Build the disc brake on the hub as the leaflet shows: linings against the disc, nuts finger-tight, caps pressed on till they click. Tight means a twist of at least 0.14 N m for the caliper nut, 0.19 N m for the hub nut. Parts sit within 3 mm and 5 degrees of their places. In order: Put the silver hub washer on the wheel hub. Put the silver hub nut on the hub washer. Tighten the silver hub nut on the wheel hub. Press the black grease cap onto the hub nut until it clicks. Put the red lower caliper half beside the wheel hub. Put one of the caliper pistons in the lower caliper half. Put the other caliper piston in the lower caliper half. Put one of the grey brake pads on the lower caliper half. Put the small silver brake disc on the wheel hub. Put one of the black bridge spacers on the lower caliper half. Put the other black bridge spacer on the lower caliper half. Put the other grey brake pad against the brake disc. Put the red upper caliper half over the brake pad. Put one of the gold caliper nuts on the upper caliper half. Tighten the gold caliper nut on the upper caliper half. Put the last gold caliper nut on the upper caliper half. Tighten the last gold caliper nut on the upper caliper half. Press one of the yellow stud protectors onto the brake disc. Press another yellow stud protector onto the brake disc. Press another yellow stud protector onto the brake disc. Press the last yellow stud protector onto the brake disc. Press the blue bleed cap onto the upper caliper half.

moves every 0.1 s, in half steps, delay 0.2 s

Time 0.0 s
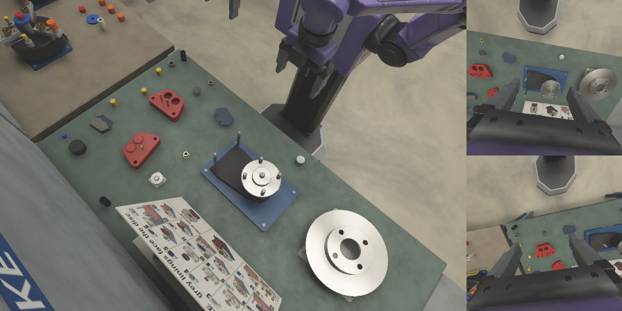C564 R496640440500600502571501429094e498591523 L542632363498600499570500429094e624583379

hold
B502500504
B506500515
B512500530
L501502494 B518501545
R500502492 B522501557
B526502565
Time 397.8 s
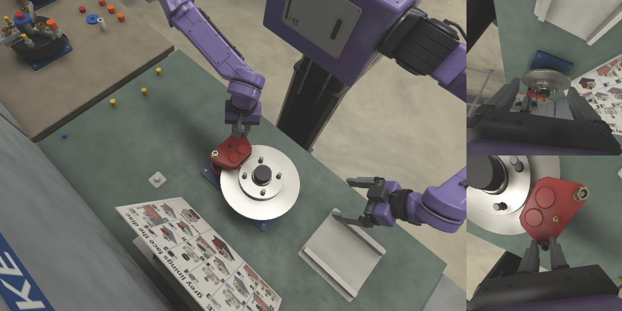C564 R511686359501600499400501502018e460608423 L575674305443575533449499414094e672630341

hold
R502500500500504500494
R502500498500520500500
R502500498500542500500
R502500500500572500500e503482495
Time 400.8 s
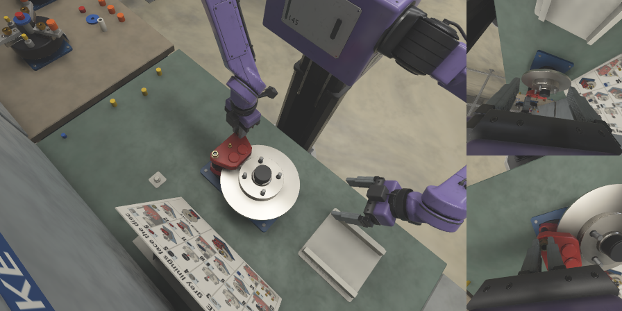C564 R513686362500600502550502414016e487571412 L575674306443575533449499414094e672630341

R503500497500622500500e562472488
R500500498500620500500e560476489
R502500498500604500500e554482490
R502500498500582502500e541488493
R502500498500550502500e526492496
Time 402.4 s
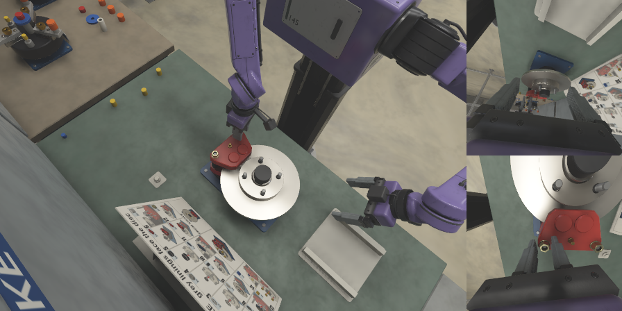C564 R513686360502600500449501414029e502564409 L576674305443575533449499414094e672630341

R500500500500424500500
R500500500500398500500
R500500500500380500500e440524511
R500500502500374500500e434530511
R500500502500372500500e433534513
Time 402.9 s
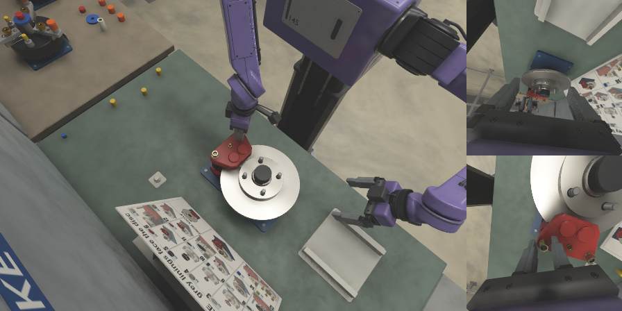C564 R513686360502600501492501400029e494567410 L576674305443575533449499414094e672630341

R500500502500372500500e437536514
R500500500500372500500e442540513
R500500500500372502500e443542514
R500500500500372502500e448544513
R500500500500372500500e452544514
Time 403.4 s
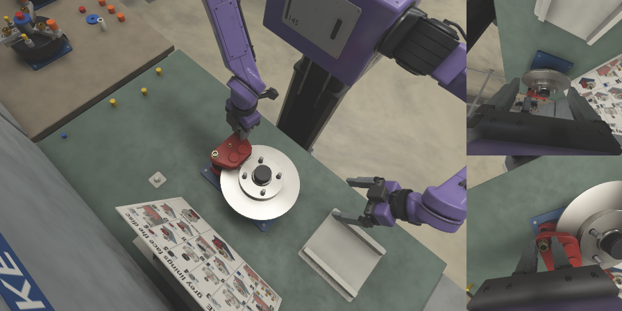C564 R513686361500600502575501434029e481574414 L575674305443575533449499414094e672630341

R500500500500372500500e456544512
R498500500500372500500e458546513
R498500500500372500500e462546514
R498500500500372500500e466546513
R500500500500370500500e469544511
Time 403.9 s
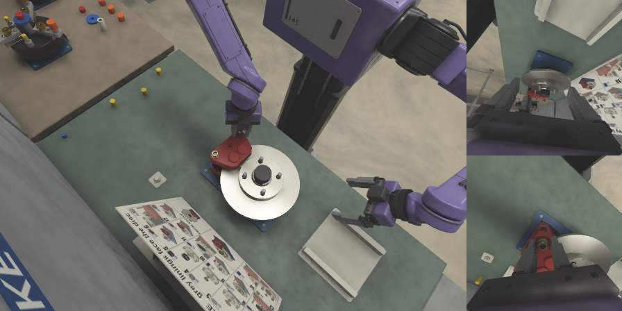C564 R512686362499600501598501521029e472584417 L575674305443575533449499414094e672630341

R500500500500370500500e473544510
R500500500500370500500e475542511
R500500500500372500500e477542511
R500500500500372500500e479540512
R500500500498372500500e481540510
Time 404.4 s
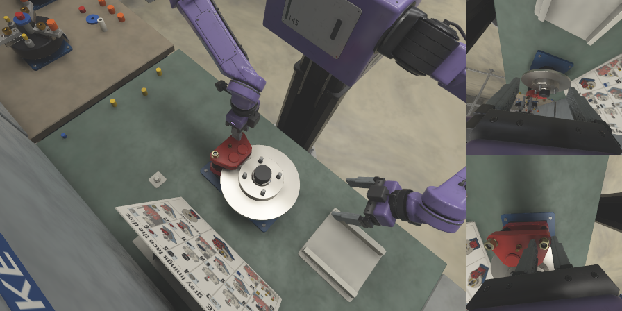C564 R511686361499600500541501591029e466593419 L576674305443575533449499414094e672630341

R500500500498372500500e483540511
R500500500500370500500e486538509
R500500500500370502500e486538509
R500500500500370500500e488538508
R500502502500372500500e488536509
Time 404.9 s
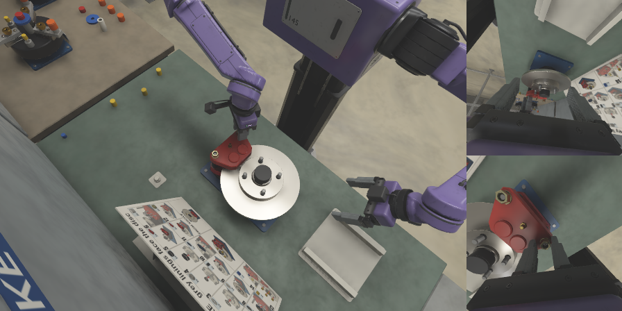C564 R511686360500600498451501587029e463601421 L575674305443575533449499414094e672630341

R498502502500376500500e490536510
R500500502500392500500e492530508
R500500500498414500500
R500500500500448500500
R500500500500474500500
